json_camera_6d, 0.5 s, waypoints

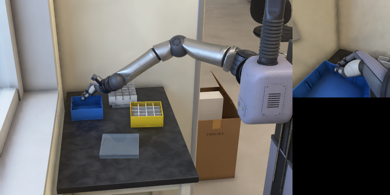R -278 0 1816, -72 67 15, -22 -44 87, 0, tips 14 34 104, 18 43 106, 3 43 104, -10 42 103. Base. Camera 845, 0 -90 -44
{"arm": {"position": [-0.278, 0.000, 1.816], "rotation": [-0.654, -0.596, -0.465, -0.222, -0.437, 0.872], "gripper": 0.000, "thumb": [0.014, 0.034, 0.104], "index": [0.018, 0.043, 0.106], "middle": [0.003, 0.043, 0.104], "ring": [-0.010, 0.042, 0.103]}, "base": [0.000, 0.000, 0.000]}

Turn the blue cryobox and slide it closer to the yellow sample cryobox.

{"arm": {"position": [-0.272, 0.028, 1.758], "rotation": [-0.449, -0.446, -0.774, -0.743, -0.295, 0.601], "gripper": 0.000, "thumb": [0.017, 0.063, 0.088], "index": [0.016, 0.025, 0.097], "middle": [0.004, 0.037, 0.101], "ring": [-0.010, 0.037, 0.100]}, "base": [0.000, 0.000, 0.000]}
